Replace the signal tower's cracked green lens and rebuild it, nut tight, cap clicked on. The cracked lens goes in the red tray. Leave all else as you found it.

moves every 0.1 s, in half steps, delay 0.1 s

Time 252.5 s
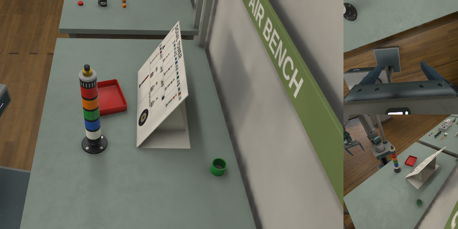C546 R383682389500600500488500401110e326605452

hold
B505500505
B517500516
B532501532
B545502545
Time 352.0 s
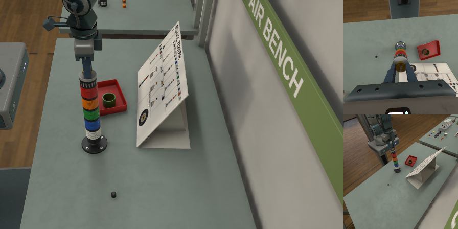C546 R454669452500600500487500599026e381563463

R501502497500416500511
R501502497500396500500
R499500498500390500500
R497500499500386500500
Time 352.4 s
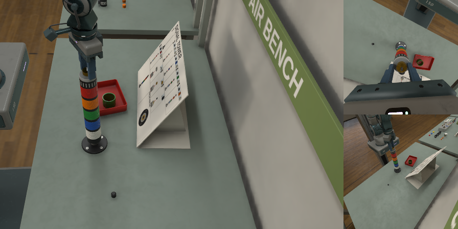C546 R454669452500600500434500575037e381563463

R498500501500386500500
R500500500500386500500
R500500500500386500500
R500500500500386500500
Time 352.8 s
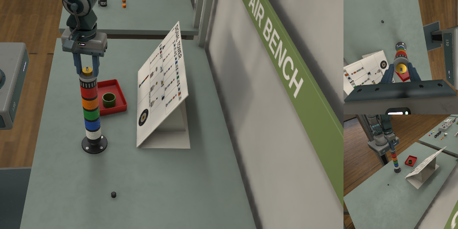C546 R454669452500600500400500501037e381563462

R500500500500386500500
R500500500500388500500
R500500500500388500500
R500500500500386500500
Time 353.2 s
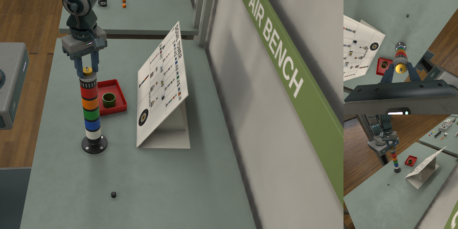C546 R454669452500600500432500427037e381563462

R500500500500386500500
R500500500500386500500
R500500500500386500500
R500500500500386500500
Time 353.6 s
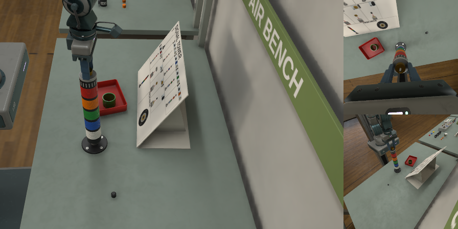C546 R453669452500600500509500400037e381563462

R500500500500386500500
R500500500500388500500
R500500500500388500500
R500500500500386500500
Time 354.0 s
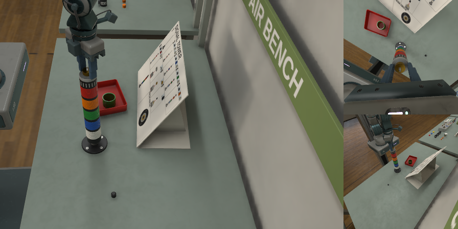C546 R453669452500600500580501439037e381563462

R500500500500386500500
R499500498500386500500
R499500498499386498500
R500500500499386498500
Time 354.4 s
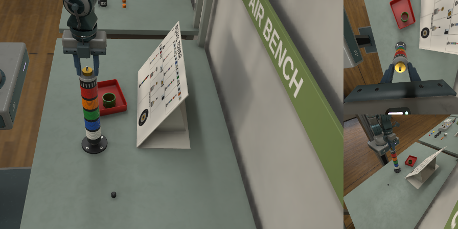C546 R454669451499600500598501519037e381563461

R500500500500388500500
R500500500500392500500
R500500500500408500462
R500500500500480500500
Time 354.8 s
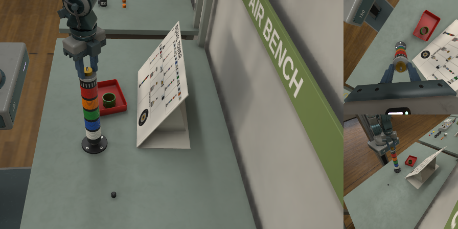C546 R454670451500600500555500584037e381563461

R500500500500558500500
R499500498500600500500
R500500500500612500500
R500500500500614500500
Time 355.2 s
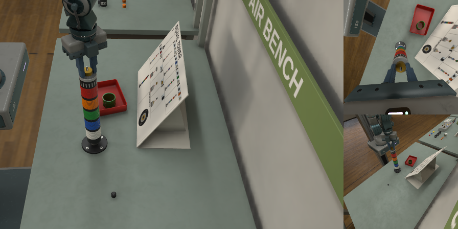C546 R454670451500600500584500555026e381563461

R502500499500614500500
R503500501500614500500
R503500501500614500500
R503500501500614500500
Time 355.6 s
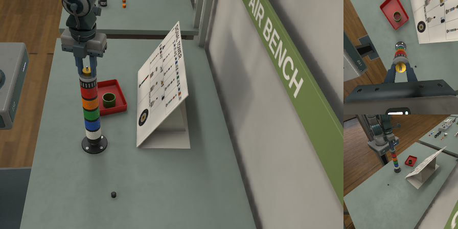C546 R453670451500600500597500475026e381563462

R504500500500612500500
R504500498500614500500
R505500498500614500500
R505500498500614500500
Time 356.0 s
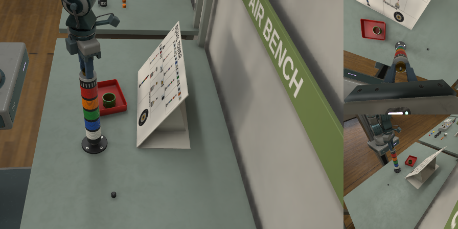C546 R453670452500600500546500411026e381563462

R505500498500614500500
R505500498499614498500
R507500497499614498500
R507500497499614498500
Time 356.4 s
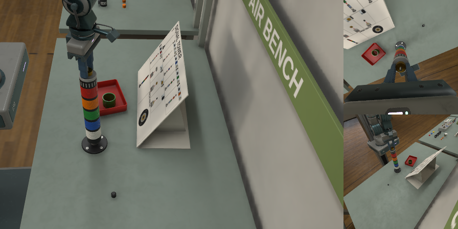C546 R453670452499600500466500406026e381563462

R506500495499614498500
R506500495499614498500
R506500495499614498500
R506500493497614499500
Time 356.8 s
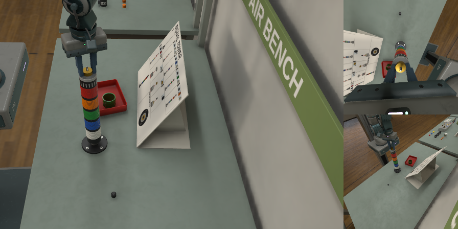C546 R453670453500600501407500462026e381563463

R506500493497614499500
R504500494498614501500
R504500494500614500500
R502500495500614500500
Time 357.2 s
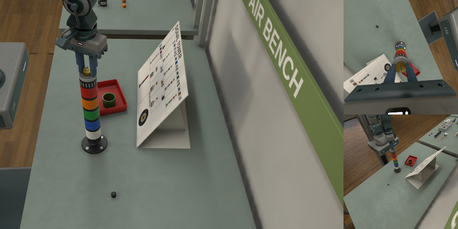C546 R454670453500600501410500543026e381563463

R502500495498614501500
R502500495498610501500
R500500496498598501500
R500500496500560500500
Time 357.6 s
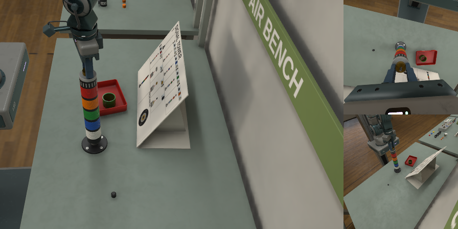C546 R454670452500600500469500595026e381563463

R500500496500524500500
hold
hold
R499500498500500500500
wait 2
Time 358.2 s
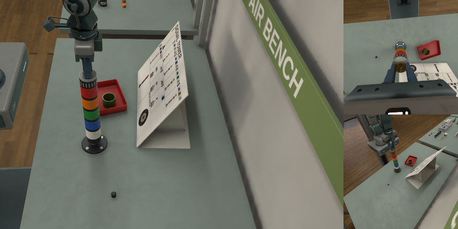C546 R454670452500600500488500599026e381563464

hold
R500500500500500500500
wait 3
R499500498500492500515
R499500498500456500512
